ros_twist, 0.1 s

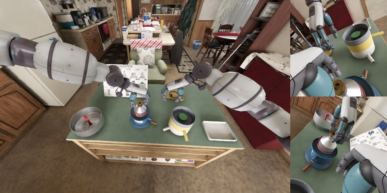R 649 -176 979, 0 0 -100, 26 97 0, 56, tips 21 20 153, 30 96 155, 6 96 154. L 613 34 974, 0 0 -100, -35 94 0, 56, tips 21 -19 153, 30 -96 154, 6 -96 155. Base. Head 0 45. Camera 192 0 1456, 71 0 -71, 0 -100 0

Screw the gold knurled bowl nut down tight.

right_twist: {linear: {x: 0.000, y: 0.000, z: 0.000}, angular: {x: 0.00, y: 0.00, z: 0.00}}
right_gripper: {position: 0.056}
right_thumb: {thumb_x: 0.000, thumb_y: 0.000, thumb_z: 0.000}
right_index: {index_x: 0.000, index_y: 0.000, index_z: 0.000}
right_middle: {middle_x: 0.000, middle_y: 0.000, middle_z: 0.000}
left_twist: {linear: {x: 0.000, y: -0.011, z: 0.000}, angular: {x: 0.00, y: 0.02, z: 0.63}}
left_gripper: {position: 0.057}
left_thumb: {thumb_x: 0.000, thumb_y: 0.000, thumb_z: 0.000}
left_index: {index_x: 0.000, index_y: 0.000, index_z: 0.000}
left_middle: {middle_x: 0.000, middle_y: 0.000, middle_z: 0.000}
cmd_vel: {linear: {x: 0.000, y: 0.000}, angular: {z: 0.00}}
head: {pan: 0.00, tilt: 0.00}
